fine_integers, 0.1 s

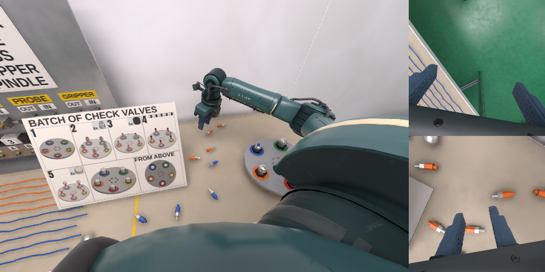R 515 -330 104, 18 8 -98, 32 -95 -2, 36. L 237 424 265, 0 0 -100, -42 91 0, 110. Base. Head -34 45. Camera 97 -46 532, 59 -40 -70, -56 -83 0
51465,-33002,10416,-30354,-5008,-3040,3565,23692,42406,26509,6795,-30672,29,11000,0,0,0,-5988,7796

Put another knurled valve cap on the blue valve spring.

54913,-31611,10052,-29773,-6967,-3698,3565,23695,42409,26503,6794,-30670,35,11000,-6,-8,0,-5980,7796
